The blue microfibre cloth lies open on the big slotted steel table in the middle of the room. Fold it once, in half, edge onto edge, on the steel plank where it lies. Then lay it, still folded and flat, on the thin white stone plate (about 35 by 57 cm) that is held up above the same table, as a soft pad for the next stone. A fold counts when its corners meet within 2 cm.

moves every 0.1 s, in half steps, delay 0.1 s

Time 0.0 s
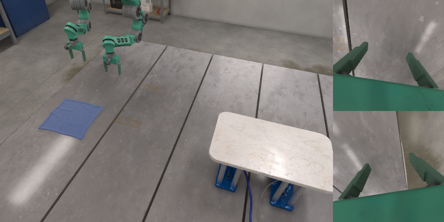C543 R328766680500600500406500533104e324735769 L402773646500600500406500533104e438738729

hold
B503504502
B512514507
B522527514
B529535518
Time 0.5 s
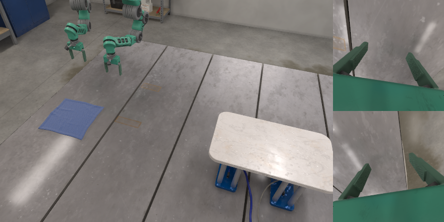C543 R332766675500600500405500531104e327735762 L406774642500600500405500531104e442738724

B529536519
B523528515
B511515508
hold
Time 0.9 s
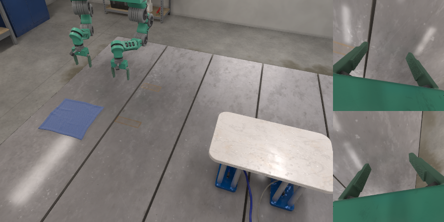C543 R345766657500600500404500527104e335735747 L421773627500600500404500527104e450738714

hold
hold
hold
hold
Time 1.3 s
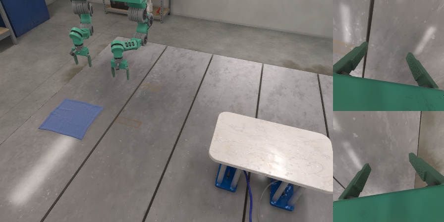C543 R344766659500600500404500527104e334735748 L419773629500600500404500527104e450738714

hold
hold
hold
hold
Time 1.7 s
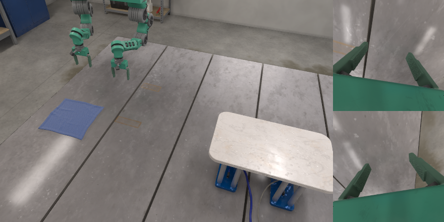C543 R344766659500600500404500527104e335735748 L419773629500600500404500527104e450738714

R493510479500486500495 L490506482500514500495
R482522457500470500485 L478516465500530500485
R471534431499454503500 L465524444497546499500
R464538415499444503475e503526432 L456528430497556499475e487516466
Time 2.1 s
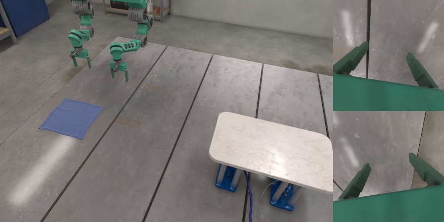C543 R341770652500600500400500509104e335739741 L415776623500600500410500544102e448740708

R462544409499438503500 L453532425497562499500
R463546411498436501470 L454534422497564499474
R462548409496436501500 L451534421497566499500
R461544405496436501477 L451534421498566501482
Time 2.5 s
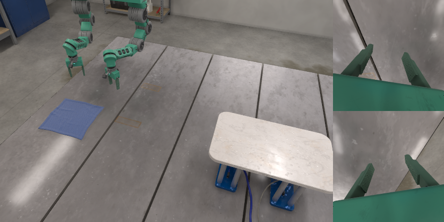C543 R333779634499600499406499466073e335744725 L406783608501600498438502578069e442742694

R461546405497436503500 L452534423498566501500
R462546407497434503485 L452534423496564499486
R462546409497434503500 L452534423496564499500
R460548410496434501491 L453536425496566499491
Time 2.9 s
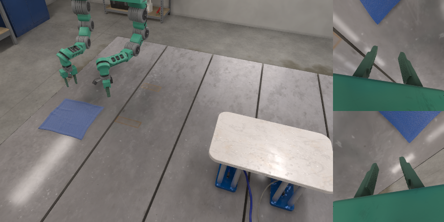C543 R325788616498600498431497428049e333746709 L396790593500600497479503598049e435742679

R464550415496438501500 L456540428496564501500
R470554426496442501500 L460546435496560501500
R478548446497452503500 L470546453497548499500
R484540465497464503500 L479538469497536499500
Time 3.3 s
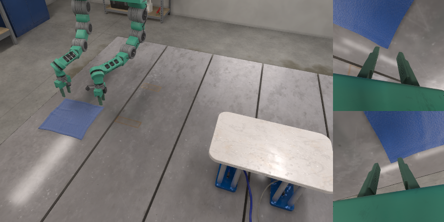C543 R319798600499600496464496407046e330744697 L388798580499600496519504598046e429740668

R492522482496480501500e497498490 L489524485498520501500e494518487
R498510494e499504498 Le500522500
Re501506502
R503500501500500500500
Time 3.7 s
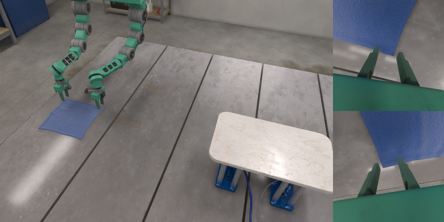C543 R318801598499600495473495404046e329744695 L386801578499600495528505596046e428742666

hold
hold
R501514502 L499514503
R502528506 L497528505
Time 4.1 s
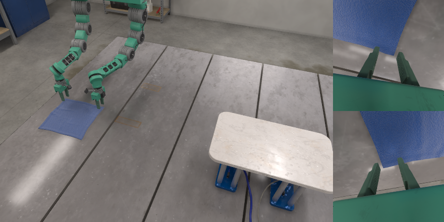C543 R318802598499600495473495404046e330744695 L386802578499600495528505596046e428742666

R502534506 L499534504
R501526502500500500488 L499526503500500500489
R499514498 L499516498
R499508498500502500477 L499508498500500500477
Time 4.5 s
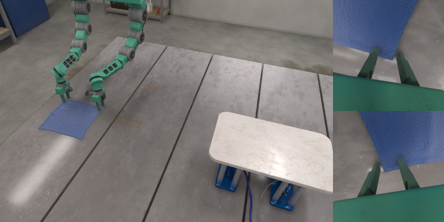C543 R318807599499600495473495404046e330745696 L386807578499600495528505596045e428743666

R499508503 L500506500500500500500
R499508504500500500470 L501508504500500500467
R502508506 L501508504
R501508504500500500490 L501508504500500500490
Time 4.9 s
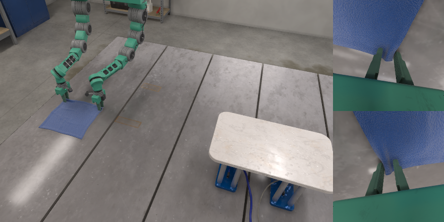C543 R318808599499600495472495404015e330745696 L386808578499600495528505596021e428744667

R501508502500500500492 L501508502500500500490
R500508500500500500494 L501508502500500500494
R501508502502500499494 L501508502502500499494
R501510502502500499493 L501508502502500499494
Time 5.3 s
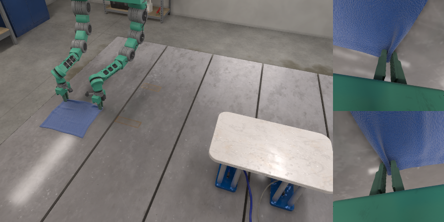C543 R318808598499600495472494404011e330745696 L386808578499600495528505596010e428744667

R499510504502500499495 L501508502500500500495
R500510506500500500495 L501508504500500500495
hold
hold
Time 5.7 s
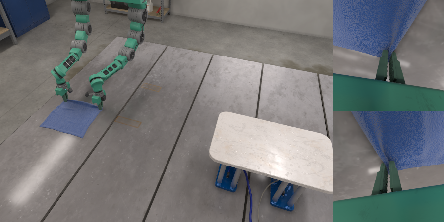C543 R318808598499600494472494404008e330746696 L386809577499600495528506596007e428744666

L502508506
hold
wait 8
R503492516504500501500 L505490515504500499500
R507474529508500499500 L509472529508500498500
